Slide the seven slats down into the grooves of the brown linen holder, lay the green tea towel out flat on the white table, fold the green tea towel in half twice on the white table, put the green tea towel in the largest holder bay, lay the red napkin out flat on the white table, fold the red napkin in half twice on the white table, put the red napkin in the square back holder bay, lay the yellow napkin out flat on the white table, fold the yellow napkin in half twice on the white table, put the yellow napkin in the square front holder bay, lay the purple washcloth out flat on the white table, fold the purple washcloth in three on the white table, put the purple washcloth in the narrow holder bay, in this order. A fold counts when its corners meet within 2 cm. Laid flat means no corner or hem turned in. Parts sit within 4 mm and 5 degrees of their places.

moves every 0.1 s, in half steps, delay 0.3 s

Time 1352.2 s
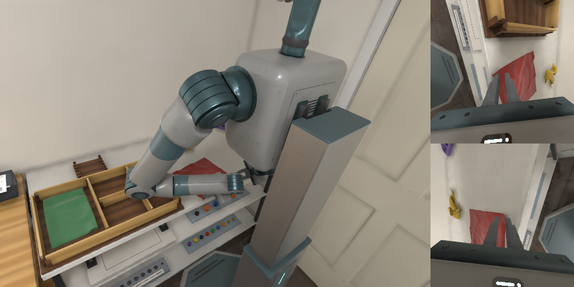C534 R554705484461576551546565439019e632633512 L512705448461577551453436561017e455647397

R474454548474522495500 L439454527488478476500e439466494
R470454555469524494504 L430454532488476473505e432460493
R468452559466526495500 L426454534487474470500
R466450557466526495503 L425454536486474472503
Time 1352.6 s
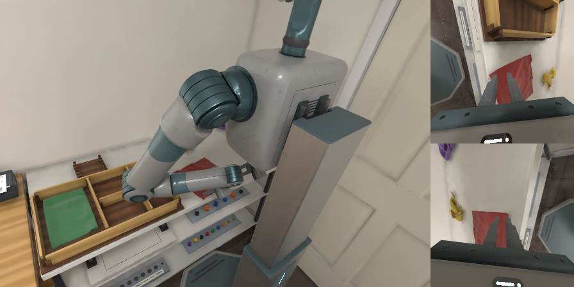C534 R554698485465580548544559432027e632630515 L509698448463581546445441560026e452646394

R462458556469528494500 L431462538486474472500
R456468554471530495500 L436472541485476473500
R446486554472532494500 L445490546485478476500
R439502554475532493500e445482533 L450504552486480479500
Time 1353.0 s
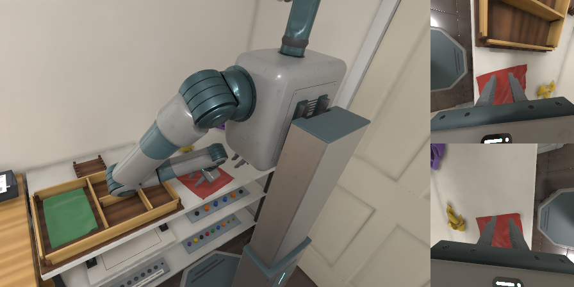C534 R549691495474589536534544417034e630621524 L497691454472589535429456554034e441639392

R433514555478534493500 L458516556485480483500
R430520555479534494500 L458522558487480485500
R428524555480536493500 L462524559487482485500e495482536
R428524555480536493500 L462526559487482485500
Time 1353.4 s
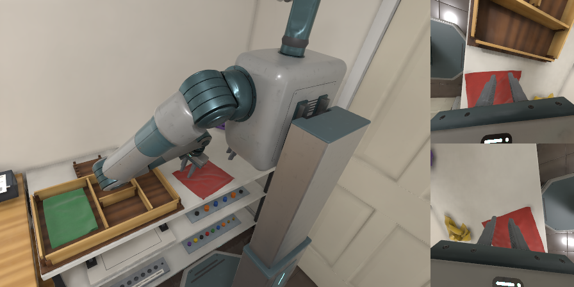C534 R540688505483595525520528406034e624617531 L487688462481595523416472547034e434634393

R426524551480536493500 L464524560487482485500
R426524551479534494500 L462524559487482485500
R427524550479534494500 L463524558487482485500
R432522546482532494500 L466522555488484486500
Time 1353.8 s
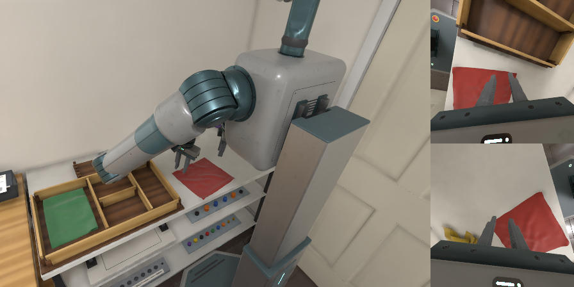C534 R528692514492598516501516401034e612617533 L480693472488598513410484540034e432631399

R445516539486526495500 L473518542488488489500
R461510528491518498500 L480512530493490492500
R479506514496510499500 L489504517
L495500506
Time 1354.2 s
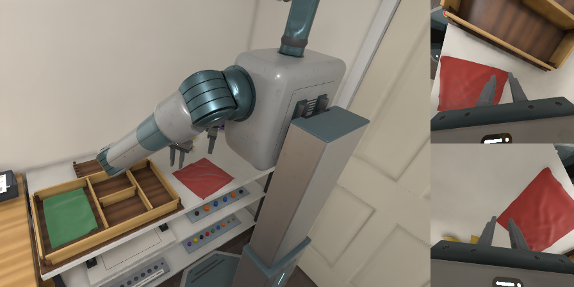C534 R516697523498600505481504402034e600619533 L473697482496600504405495531034e434629405

R497498500500502500500
L500498500500500500500
hold
hold
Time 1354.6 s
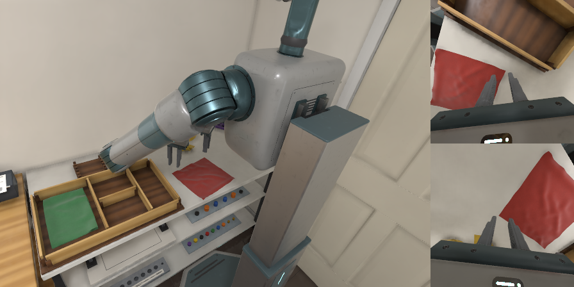C534 R510698527500600500473500404034e594619532 L471699486500600500404500527034e434629409

hold
hold
hold
hold
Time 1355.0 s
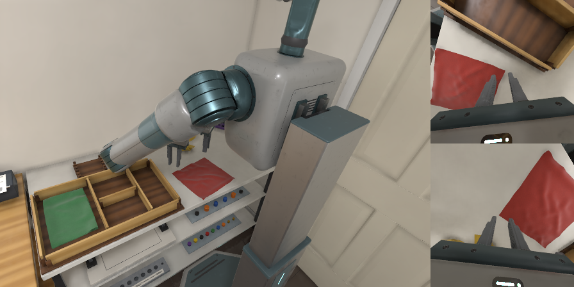C534 R510698527500600500473500404034e594619532 L471699486500600500404500527034e435629409

hold
hold
hold
hold
hold
hold
hold
L501498498
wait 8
R500510497500492500500 L501508498500492500500
R500524497500482500500 L503520500500484500500
R500538497500472500500 L504534501500474500500
R500546497500464500500 L505544504500468500500
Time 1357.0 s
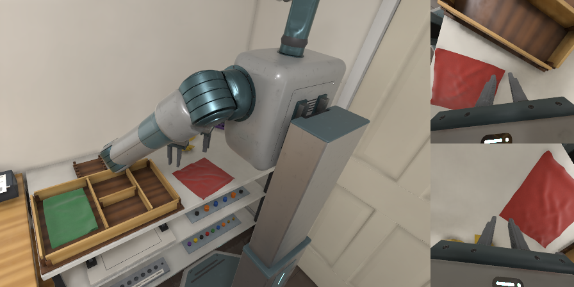C534 R510698527500600500473500404034e594619532 L471699486500600500404500527034e435629409

R498550496502462501500 L503548502502464501500
R498548496500464503500 L502546501502466501500
R498538496502474501500 L503536500502476501500
R500528497 L503530500
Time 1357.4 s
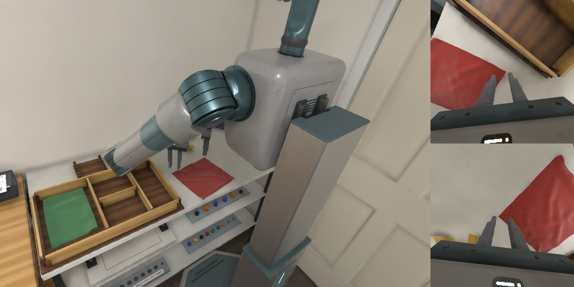C534 R510705527500600500489500401034e593620532 L471705487500600500401500512034e438632409

R500522497 L501522498
R501520498 L500520497
R500518500 L501518498
R500516500 L501518498
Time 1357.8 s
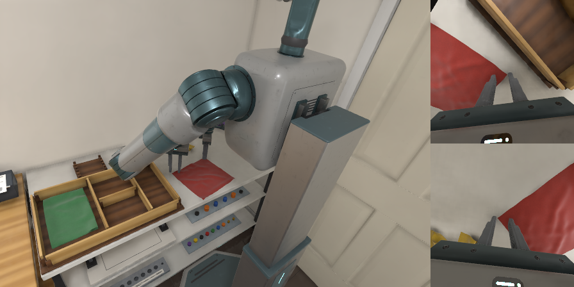C534 R509711527500600500503500400034e592622530 L472711487500600500400500499034e442635408

R498512499 L501514498
R500508497e493498502 L500508497
hold
R501506498500500500500 L500504497
